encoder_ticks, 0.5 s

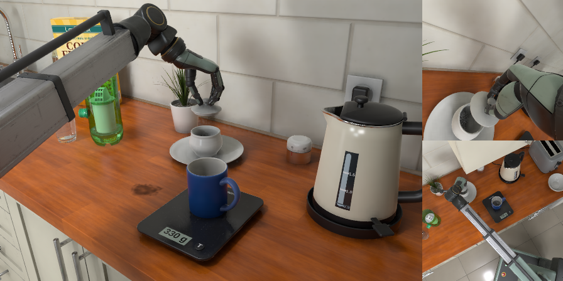R joints 30 104 194 194 -36 -80 57, 735 -512 159, 1 -11 -99, 3 -99 11, 12, tips 15 31 125, 21 59 126, 4 58 126, -12 53 121. Torso joints 561. Camera -170 -433 450, 91 -9 -41, -11 -99 -2
2387,3229,194,194,1634,1141,2698,12,15,31,125,21,59,126,4,58,126,-12,53,121,561

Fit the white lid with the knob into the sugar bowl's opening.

2385,3229,195,195,1643,1136,2698,0,15,39,123,21,54,124,4,54,124,-12,53,121,561
